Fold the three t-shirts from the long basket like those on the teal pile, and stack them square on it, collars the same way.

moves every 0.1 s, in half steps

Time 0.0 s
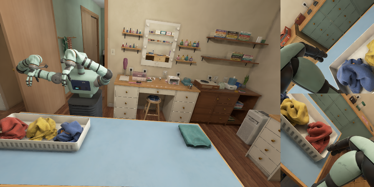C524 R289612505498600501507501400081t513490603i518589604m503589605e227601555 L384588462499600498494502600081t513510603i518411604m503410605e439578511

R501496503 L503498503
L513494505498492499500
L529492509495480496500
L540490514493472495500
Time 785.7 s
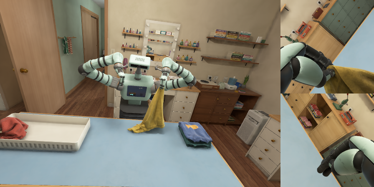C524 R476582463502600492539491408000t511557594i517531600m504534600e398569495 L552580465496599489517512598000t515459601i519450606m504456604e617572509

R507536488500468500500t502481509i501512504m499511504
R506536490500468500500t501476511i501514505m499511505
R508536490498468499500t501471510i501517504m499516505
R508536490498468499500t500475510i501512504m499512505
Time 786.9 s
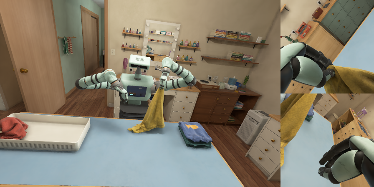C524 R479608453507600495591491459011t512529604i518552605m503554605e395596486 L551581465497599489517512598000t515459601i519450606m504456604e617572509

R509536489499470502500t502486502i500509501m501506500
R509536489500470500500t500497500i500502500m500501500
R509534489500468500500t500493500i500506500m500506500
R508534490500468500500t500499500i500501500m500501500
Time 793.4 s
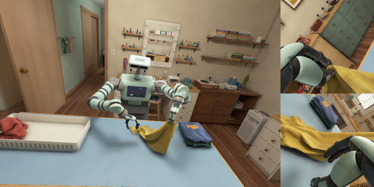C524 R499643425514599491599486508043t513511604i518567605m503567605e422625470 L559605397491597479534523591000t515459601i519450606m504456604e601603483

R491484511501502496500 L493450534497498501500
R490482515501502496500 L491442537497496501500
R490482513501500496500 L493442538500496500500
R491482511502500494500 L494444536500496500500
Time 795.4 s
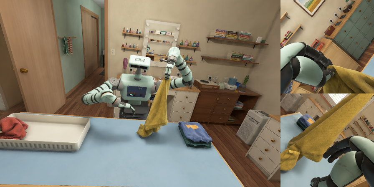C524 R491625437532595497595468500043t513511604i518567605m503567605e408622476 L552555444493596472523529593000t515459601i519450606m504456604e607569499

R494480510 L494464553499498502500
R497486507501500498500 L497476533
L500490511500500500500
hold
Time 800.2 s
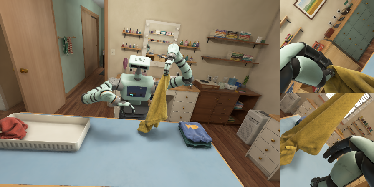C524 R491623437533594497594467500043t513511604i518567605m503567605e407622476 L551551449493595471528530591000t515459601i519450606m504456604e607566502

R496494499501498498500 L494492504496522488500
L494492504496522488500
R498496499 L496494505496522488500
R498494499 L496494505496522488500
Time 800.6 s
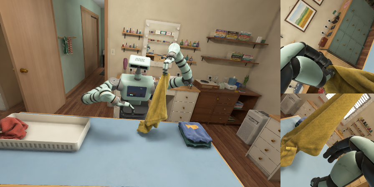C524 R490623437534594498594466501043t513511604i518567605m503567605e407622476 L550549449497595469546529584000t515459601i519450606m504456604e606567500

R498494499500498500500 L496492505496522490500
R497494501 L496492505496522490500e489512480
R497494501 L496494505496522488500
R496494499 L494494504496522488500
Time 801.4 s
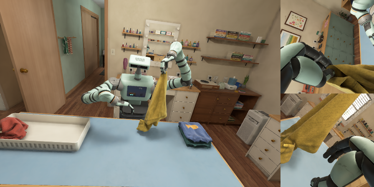C524 R489622435534594499594466503043t513511604i518567605m503567605e408621476 L547547449503593464576521561000t515459601i519450606m504456604e602569495

R497494501 L496492505496522488500
R497496501 L496494505496522490500
R496496499 L496494505496522490500
R498494499 L496494505496522488500
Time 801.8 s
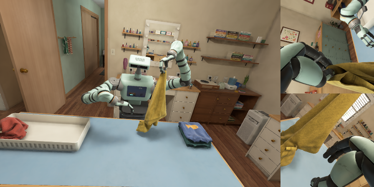C524 R488621435535594499594465503043t513511604i518567605m503567605e408621476 L545546449505592460587516546000t515459601i519450606m504457604e599569494

R498494499500498500500 L496492505496522488500
R498494499 L496492505496522488500
R498494499 L496494505496522488500
R498494499500498500500 L496494505496522488500
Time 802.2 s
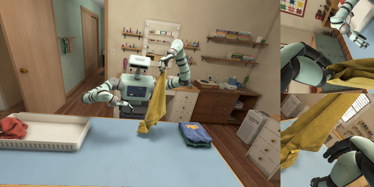C524 R488621434535594500593465504043t513511604i518567605m503567605e408620476 L544545449506590457595508530000t515459601i519450606m504457603e597568493

R497494501 L496494505496522488500
R497494501 L496494505496522488500
R498494499 L496494505496522490500
R498494499499498497500 L496492505496522490500
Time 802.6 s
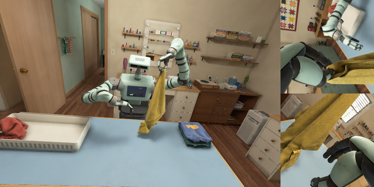C524 R487620433536593500593465505043t513511604i518567605m503567605e409620475 L542544449506588453599500513000t515459601i519450606m504458603e594567492

R498494499 L498492506496522488500
L499494504496522488500
R497496501 L496494505496522488500
R497494501500498500500 L496494505496522488500
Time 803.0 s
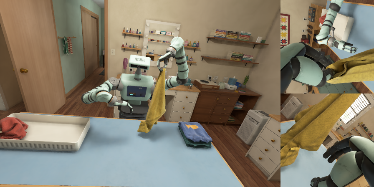C524 R487620433536593500593464506043t513511604i518567605m503567605e409620475 L540543449506586449599490495000t515459601i519450606m504458603e591565492

R498494499 L498494506496522488500
R498496499 L498494506496522488500
R497494501 L496494505496522488500e491486505
R497494501500498500500 L496494505496522490500
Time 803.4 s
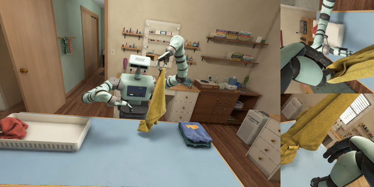C524 R486619432536593501593464507043t513511604i518567605m503567605e409619475 L539542449505584446596481479000t515459601i519450606m504458603e589562493

R499494502 L499494504497516492500
R500496500
L501498503498502499500
hold
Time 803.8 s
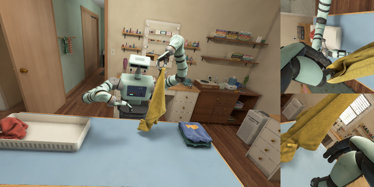C524 R486619432536593501593464508043t513511604i518567605m503567605e410619475 L538542450504583444594478474000t515459601i519450606m504458603e588561493

L501496503500500500500
hold
hold
hold
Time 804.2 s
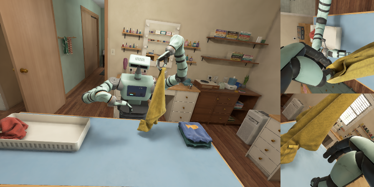C524 R486619432536593501593464508043t513511604i518567605m503567605e410619475 L538542449504583445594478474000t515459601i519450606m504458603e588561493

hold
R502498501
L503500503
hold
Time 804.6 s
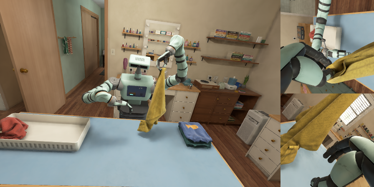C524 R486619432536593501593464508043t513511604i518567605m503567605e410619475 L539542449504583445594478474000t515459601i519450606m504458603e588561493

hold
L499496504
hold
hold
hold
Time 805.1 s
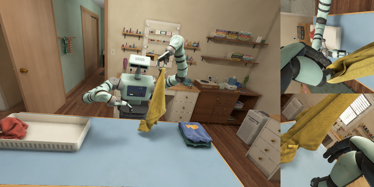C524 R486619432536593501593464508043t513511604i518567605m503567605e410619475 L538542449504583445594478474000t515459601i519450606m504458603e588561493

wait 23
R500496504 L501496503
R500496517500510500500 L502496494500492506500
R497498533500518500500 L502498484500482511500
R497498540498522499500 L499496480501480513500
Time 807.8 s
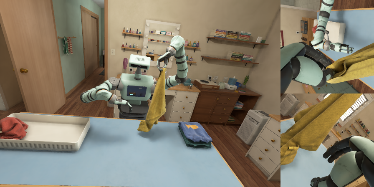C524 R486619436536593497593464499043t513511604i518567605m503567605e406619477 L539542446504584445597484482000t515459601i519450606m504458603e588562492

R498498538499522497500 L499496482501480513500
R498496538501522498500 L501498481499480513500
R497496540502522501500 L502498479498480514500
R498498538500520500500 L501496481500480515500
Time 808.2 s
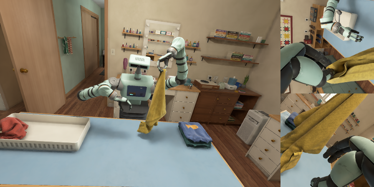C524 R485619445535593491591463483043t513511604i518567605m503567605e397619484 L540542441503584447600494497000t515459601i519450606m504458603e589565490

R498498538500520500500 L501496481501480513500
R498496538500522500500 L501498481499480513500
R498498538501522498500 L501498481499480513500
R500498539501522498500 L501496481498480514500
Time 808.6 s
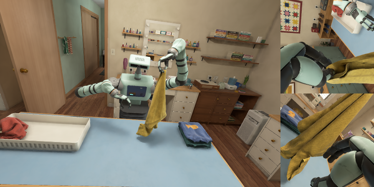C524 R485619453534593485587463467043t513511604i518567605m503567605e391616489 L540542436503585448599504513000t515459601i519450606m504458603e589567489

R500496539500522500500 L501496481498480514500
R500496539500522500500 L503496482501480513500
R501496535502522501500 L501498481501480513500
R516498524502522501500 L492498477499480513500
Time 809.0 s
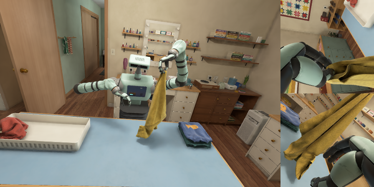C524 R486619460530593479580463452043t513511604i518567605m503567605e387610494 L541542431502586449595515528000t515459601i519450606m504458603e589569488

R534500512500524500500 L483498472497480512500
R543498506498524499500 L480498468500480511500
R545496507498526499500 L480498470500480511500
R544496509499526497500 L481496473497480512500
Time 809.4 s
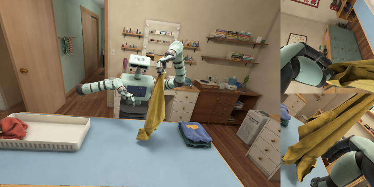C524 R495619461526593473569462438043t513511604i518567605m503567605e395607484 L537543424503586449588522543000t515459601i519450606m504459603e585569486

R544494509497526497500 L480496475497482512500
R542496508498526499500 L481498473499482513500t503473481
R543496506498526499500 L479498472499480513500
R543496506498524499500 L479498472497480512500
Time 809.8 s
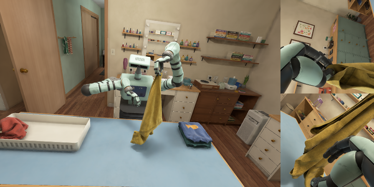C524 R505619462521592467555460426043t513511604i518567605m503567605e410602474 L533543417502586450578530555000t515458600i519450606m504459603e580569485

R543498506498524499500 L479498472498482510500
R542498508499526497500 L481496473500482511500
R542496508499526497500 L481498473499480513500
R542496508498526499500 L481498473497480512500
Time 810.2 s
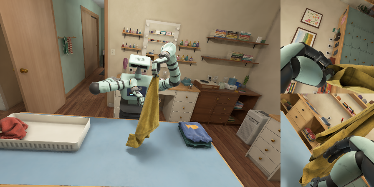C524 R515619463515591462539459417043t513511604i518567605m503567605e428594468 L529543410502587450566536566000t515458600i519450606m504459603e574568484

R540496508498524499500 L482496475498482510500
R524496505498514499500 L490496487500488506500i497529484
R507498505 L496496499
hold
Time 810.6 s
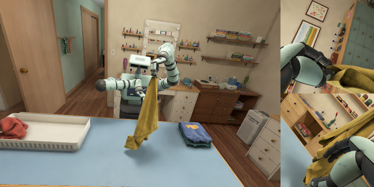C524 R519619463512591460531458415043t513511604i518567605m503567605e438587467 L527543407502587450560539570000t515458600i519450606m504459603e570567484

hold
hold
hold
hold
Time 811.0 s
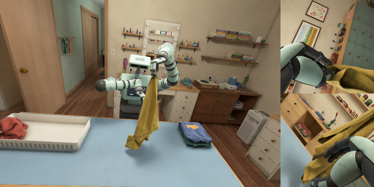C524 R519619463512591460531458415043t513511604i518567605m503567605e438587467 L527543407502587450560539570000t515458600i519450606m504459603e570567484

hold
hold
hold
hold
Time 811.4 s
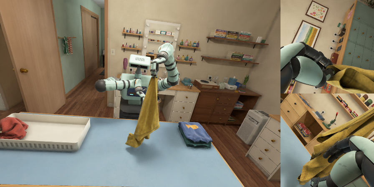C524 R519619463512591460531458415043t513511604i518567605m503567605e438587467 L527543407502587450560539570000t515458600i519450606m504459603e571567484

hold
hold
hold
hold
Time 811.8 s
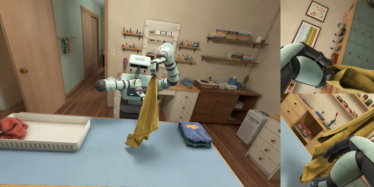C524 R519619463512591460531458415043t513511604i518567605m503567605e438587467 L527543407502587450560539570000t515458600i519450606m504459603e571567484

hold
hold
hold
hold
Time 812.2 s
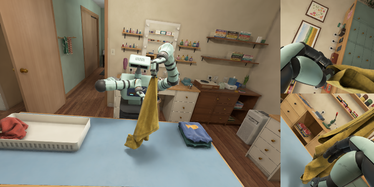C524 R519619463512591460531458415043t513511604i518567605m503567605e438587467 L527543407502587450560539570000t515458600i519450606m504459603e571567484

hold
hold
hold
hold
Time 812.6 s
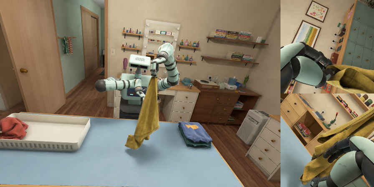C524 R519619463512591460531458415043t513511604i518567605m503567605e438587467 L527543407502587450560539570000t515458600i519450606m504459603e571567484

hold
hold
hold
hold
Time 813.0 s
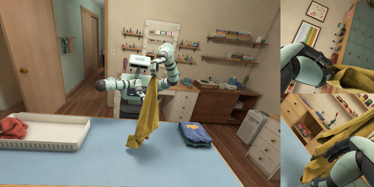C524 R519619463512591460531458415043t513511604i518567605m503567605e438587467 L527543407502587450560539570000t515458600i519450606m504459603e571567484

hold
hold
hold
hold
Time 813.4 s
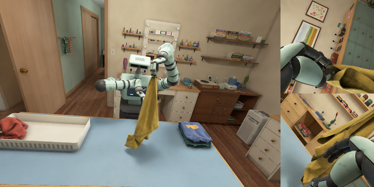C524 R519619463512591460531458415043t513511604i518567605m503567605e438587467 L527543407502587450560539570000t515458600i519450606m504459603e571567484

hold
hold
hold
hold
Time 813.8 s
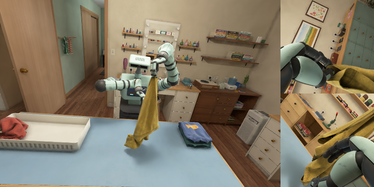C524 R519619463512591460531458415043t513511604i518567605m503567605e438587467 L527543407502587450560539570000t515458600i519450606m504459603e571567484

hold
hold
hold
hold
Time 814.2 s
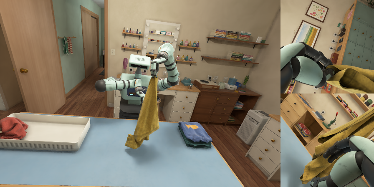C524 R519619463512591460531458415043t513511604i518567605m503567605e438587467 L527543407502587450560539570000t515458600i519450606m504459603e571567484

hold
hold
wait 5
R507492499493492508500
R516488493488484514500m500499500
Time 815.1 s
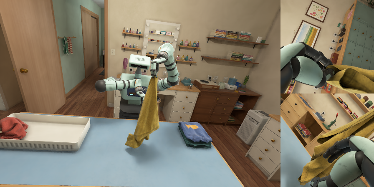C524 R520619463511590458534457416043t513511604i518567605m503567605e439588467 L527543407502587450560539570000t515458600i519450606m504459603e571567484

R517488490489482517500
R517488490486480518500t500501500i500499500
R516490492486480518500
R516490492487480516500
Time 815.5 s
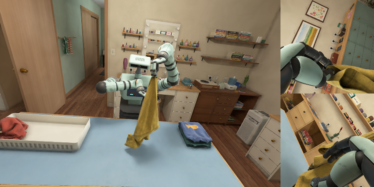C524 R523617460505587451552456427042t513512605i518567605m503567605e440591466 L527543407502587450560539570000t515458600i519450606m504459603e570567484

R517488490487480516500
R517488490487480516500
R516490492487480516500t500501500m500499500
R515492491487482516500m500499500
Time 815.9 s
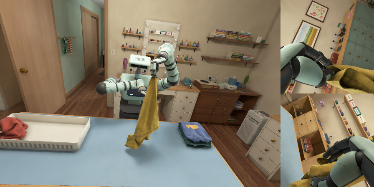C524 R526615456502582443568457441042t513512605i518566605m503566605e441592466 L527543407502587450560539570000t515458600i519450606m504459603e571567484

R515490491486482518500t500505500i500497500m500498500
R515488489486480518500t500501500i500499500m500500501
R515490489487480516500m500499500
R515490491489480517500
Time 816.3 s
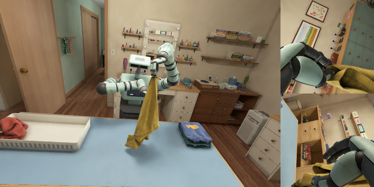C524 R529613452500576435582463456038t513514605i518565605m503565606e441593466 L527543407502587450560539570000t515458600i519450606m504459603e571567484

R515490491489480517500
R515490489487480516500t500501500i500499500
R517490490486480518500t500501500
R515488489486482518500
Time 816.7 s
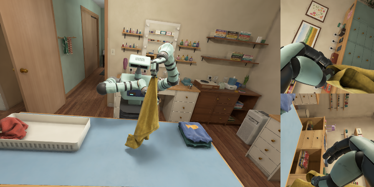C524 R532611449500570428592472473038t513514605i518565605m503565605e442592466 L527543407502587450560539570000t515458600i519450606m504459603e571567484

R515488491487482516500m500499500
R516488492487480516500m500499500
R516490492487480516500i500499500
R515490491487480516500
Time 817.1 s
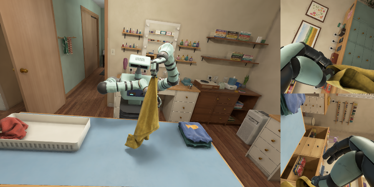C524 R536609445502562422598483489037t513515605i518564605m503564605e443591466 L527543407502587450560539570000t515458600i519450606m504459603e571567484

R515490489487480516500t500501500
R515490491489482517500
R508492497494490510500
hold
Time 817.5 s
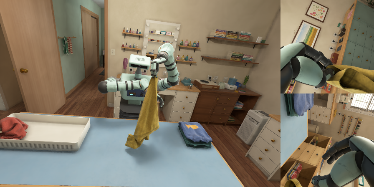C524 R538607442505556418600494502036t513515605i518563605m503564605e444589467 L527543407502587450560539570000t515458600i519450606m504459603e571567484

hold
hold
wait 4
R496508488493498501500t500502500i500498500m500499500
R493520474486498503500t500508499i500495500m500497500
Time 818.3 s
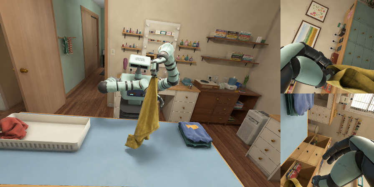C524 R538608441505554416600494503035t513516605i518563605m503564605e443590466 L527543407502587450560539570000t515458600i519450606m504459603e571567484

R491522468484498502500t500503500i500498500m500499500
R492520467484498502500t500510498i500493499m500496499
R494522467484498502500t500499500i501500500m500498500
R493522469486498503500i500501500
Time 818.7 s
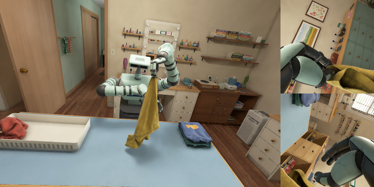C524 R537613432506544410600497505023t513523604i518557605m504560605e441597465 L527543407502587450560539570000t515458600i519450606m504459603e571567484

R496516473491498501500
R499510476
R500508478
R502508479
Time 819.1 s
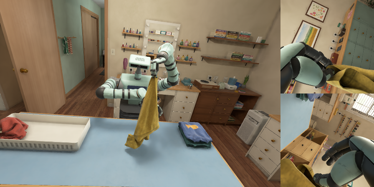C524 R536617426506541409600497506028t513519604i518560605m504560605e440600465 L527543407502587450560539570000t515458600i519450606m504459603e571567484

R502508479
R502508479
R500508478
R499506480
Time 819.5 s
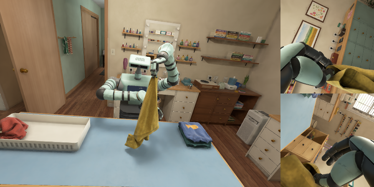C524 R537619421506541409600497506028t513519604i518560605m504560605e441602465 L527543407502587450560539570000t515458600i519450606m504459603e571567484

R500502489
hold
hold
hold
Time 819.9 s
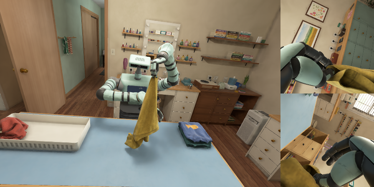C524 R537620419507541409600497506028t513519604i518560605m504560605e441603465 L527543407502587450560539570000t515458600i519450606m504459603e571567484

hold
hold
hold
hold
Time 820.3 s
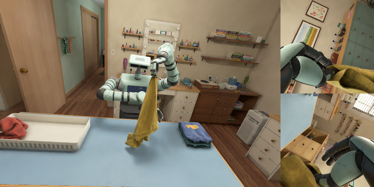C524 R537620419506541409600497506028t513519604i518560605m504560605e441603465 L527543407502587450560539570000t515458600i519450606m504459603e571567484

hold
hold
hold
hold
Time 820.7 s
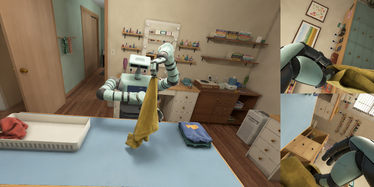C524 R537620419506541409600497506028t513519604i518560605m504560605e441603465 L527543407502587450560539570000t515458600i519450606m504459603e571567484

hold
hold
hold
hold
hold
